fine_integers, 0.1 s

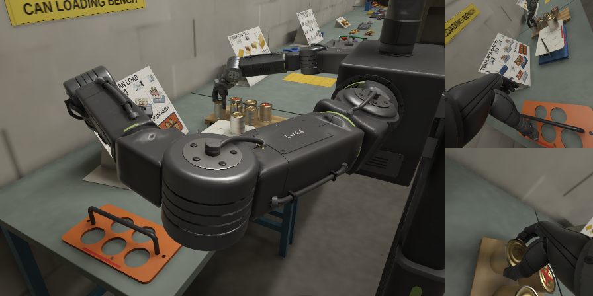R 686 -392 83, 1 0 -100, 86 -50 1, 50, tips 12 4 105, 20 67 106, 5 66 106, -9 34 55, -18 33 50. L 502 324 242, 0 0 -100, -67 74 0, 81, tips 13 10 103, 18 -89 104, 3 -90 105, -11 -90 102, -24 -88 86. Base. Camera 24 726 587, 44 -76 -49, -87 -50 -1
68616,-39219,8334,27192,15644,82,5026,1221,366,10451,1977,6667,10576,524,6636,10602,-864,3389,5520,-1801,3267,4977,50183,32444,24170,11232,-29337,2,8060,1261,1032,10331,1772,-8902,10426,334,-8950,10525,-1053,-9013,10209,-2365,-8786,8575,0,0,0

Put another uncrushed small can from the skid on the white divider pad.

68603,-39204,8331,27194,15646,79,3322,1521,3966,9751,1877,5767,10376,524,5736,10202,-864,3389,5320,-1701,3267,4777,50179,32432,24176,11233,-29338,-10,8060,1259,1030,10331,1776,-8901,10427,331,-8950,10525,-1057,-9013,10209,-2368,-8785,8576,-6,8,1
